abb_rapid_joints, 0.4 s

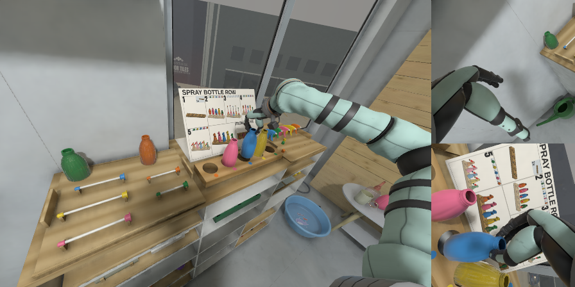R joints 116 106 -88 103 105 -72 23, 561 -457 172, 10 -36 -93, 96 29 -1, 19, tips 12 23 104, 17 55 105, 3 54 105. L joints 34 112 34 103 150 -122 74, 411 372 336, 0 0 -100, -100 0 0, 81, tips 13 10 103, 18 -89 104, 3 -90 105. Torso joints 131. Base. Head -31 19. Camera 225 -49 415, 68 -49 -55, -50 -85 15
T_ROB_R: MoveAbsJ [116.1,105.8,-88.0,103.0,105.0,-71.7,22.9], vmax, fine, tool0;
T_ROB_R: g_MoveTo 19.3;
T_ROB_R: Set_thumb [11.9,22.7,104.3];
T_ROB_R: Set_index [17.3,54.9,105.4];
T_ROB_R: Set_middle [3.0,54.2,105.0];
T_ROB_L: MoveAbsJ [34.4,112.1,33.6,103.3,149.6,-122.3,74.1], vmax, fine, tool0;
T_ROB_L: g_MoveTo 80.6;
T_ROB_L: Set_thumb [12.7,10.4,103.3];
T_ROB_L: Set_index [17.8,-89.1,104.3];
T_ROB_L: Set_middle [3.4,-89.5,105.2];
Set_torso [130.7];
Set_base [0.0,0.0,0.0];
Set_head [-31.4,19.3];

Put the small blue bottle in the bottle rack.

T_ROB_R: MoveAbsJ [114.8,105.4,-88.4,104.8,102.6,-70.0,25.0], vmax, fine, tool0;
T_ROB_R: g_MoveTo 4.8;
T_ROB_R: Set_thumb [12.7,32.8,101.6];
T_ROB_R: Set_index [17.0,46.9,103.3];
T_ROB_R: Set_middle [3.4,51.6,104.1];
Set_base [0.0,-0.2,0.0];
